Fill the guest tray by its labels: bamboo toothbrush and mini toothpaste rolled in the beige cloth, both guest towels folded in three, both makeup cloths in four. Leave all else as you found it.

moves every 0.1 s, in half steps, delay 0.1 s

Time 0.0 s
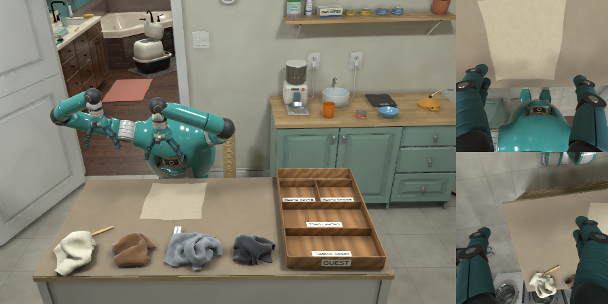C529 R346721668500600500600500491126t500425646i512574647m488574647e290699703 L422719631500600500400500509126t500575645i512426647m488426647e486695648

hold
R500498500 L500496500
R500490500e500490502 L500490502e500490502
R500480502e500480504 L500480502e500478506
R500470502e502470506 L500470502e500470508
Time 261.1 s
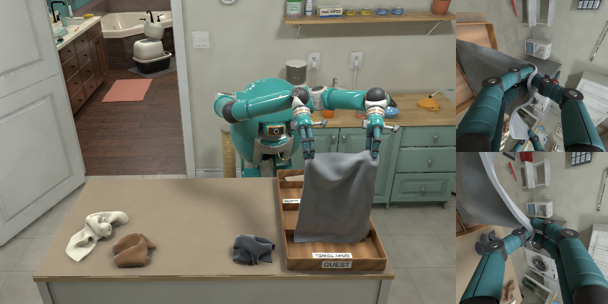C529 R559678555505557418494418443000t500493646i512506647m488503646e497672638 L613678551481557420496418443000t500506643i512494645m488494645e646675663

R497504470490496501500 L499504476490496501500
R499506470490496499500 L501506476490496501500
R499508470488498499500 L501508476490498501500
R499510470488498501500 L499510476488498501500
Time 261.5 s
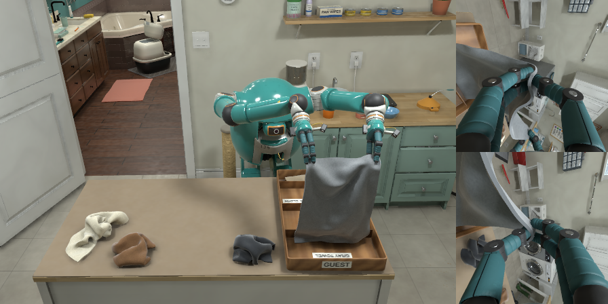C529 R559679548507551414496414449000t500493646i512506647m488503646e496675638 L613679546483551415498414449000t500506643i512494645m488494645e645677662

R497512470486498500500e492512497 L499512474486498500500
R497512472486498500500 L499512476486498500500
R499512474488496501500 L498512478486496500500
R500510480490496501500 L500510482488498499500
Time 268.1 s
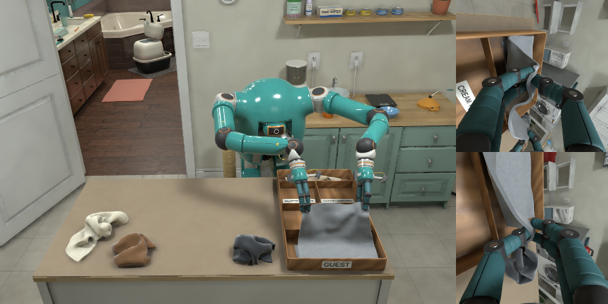C529 R559733556509567426497426433000t500493646i512506647m488503646e488701634 L613733555486566427499426433000t500506643i512494645m488494645e654698665

Re495520491 Le506522497
Re497518492 Le506520497
Re499520492 L500496500e504522496
R500500500e499520494 L500502500e502522496
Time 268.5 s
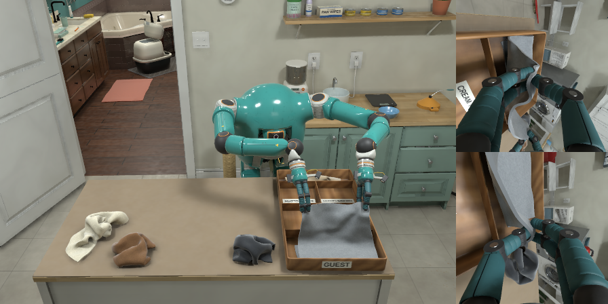C529 R559734556509567426497426433000t500493646i512506647m488503646e487704632 L613734555486567427499426433000t500506643i512494645m488494645e655701664

Re498516496 Le502518498
R500502500 L500502500
R500502500e500510498 Le500510498
hold
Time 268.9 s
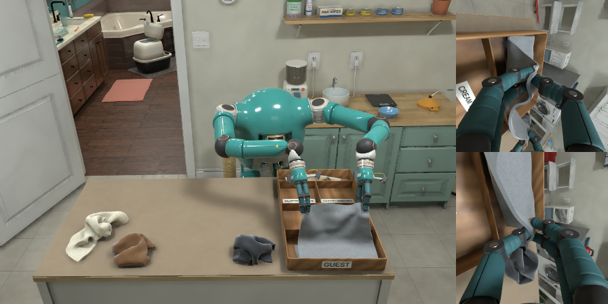C529 R559733556509567426497426433000t500493646i512506647m488503646e487708631 L613733555486566427499426433000t500506643i512494645m488494645e656706663

hold
hold
hold
hold
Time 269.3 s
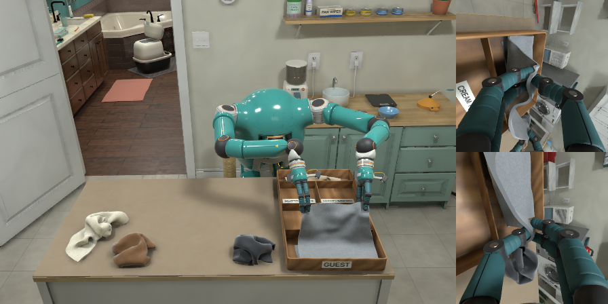C529 R559733556509567426497426433000t500493646i512506647m488503646e487709631 L613734555486566427499426433000t500506643i512494645m488494645e656706663

hold
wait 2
R500504504502500500500 L500504502502500500500
R499510506506500499500 L501510506506500501500
R499514508508500499500 L503514508508502501500
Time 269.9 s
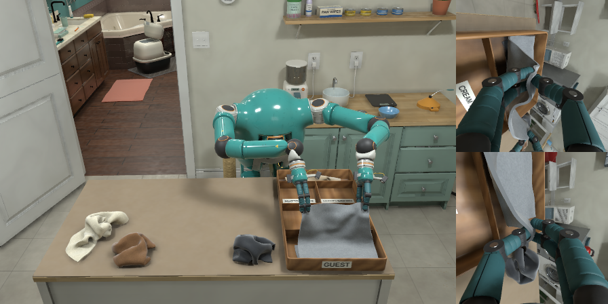C529 R559734557509568427497427432000t500493646i512506647m488503646e487709631 L613734555486567428499427432000t500506643i512494645m488494645e656706663

R499514510510500499500 L503514510510502501500
R499514510510500499500 L503516508510500499500
R499516508508500499500 L501516506508500499500
R500516504508500501500 L500516502508500501500
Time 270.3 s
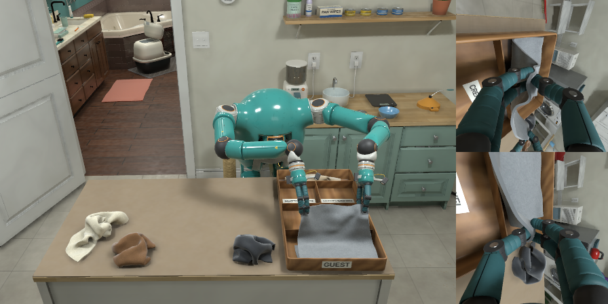C529 R559738559510572432496432427000t500493646i512506647m488503646e487710631 L614738557485572432498432427000t500506643i512494645m488494645e655706663

R500516498506500501500 L502516498506500501500
R499514494504500500500 L501516494504500500500
R497516490504500500500 L499516490504500500500
R498518484 L500516484
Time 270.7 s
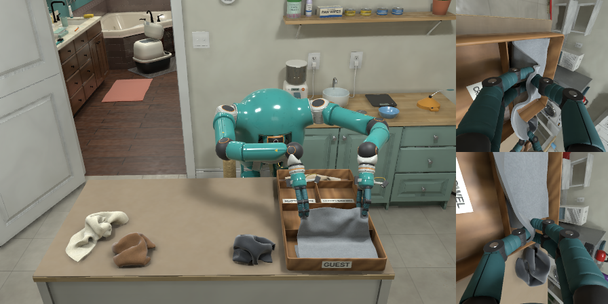C529 R559741558509575435497435424000t500493646i512506647m488503646e488711631 L614742557485575436499435424000t500506643i512494645m488494645e654708662

R498520480 L500516480
R499520474 L501520474
R500520466498500500500 L500522466498500500500
R498520460496500500500 L500522460496500500500
